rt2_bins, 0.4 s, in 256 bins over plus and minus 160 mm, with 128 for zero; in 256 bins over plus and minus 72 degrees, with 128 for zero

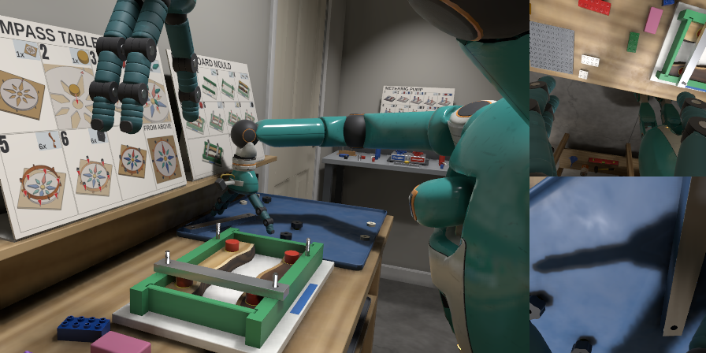R 556 -325 883, 0 0 -100, 84 -55 0, 126, tips 0 -102 126, 12 102 129, -12 102 129. L 470 337 1199, 0 0 -100, 0 -100 0, 126, tips 0 75 145, 12 -74 147, -12 -74 147. Base. Camera 298 702 1218, 19 -96 -19, -98 -20 5

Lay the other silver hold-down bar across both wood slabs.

0 129 128 121 128 128 128 0 128 128 128 128 128 128 128 128 128 128 128 128 128 128 128 0 128 128 128 128 128 128 128 128 128 128 128 128
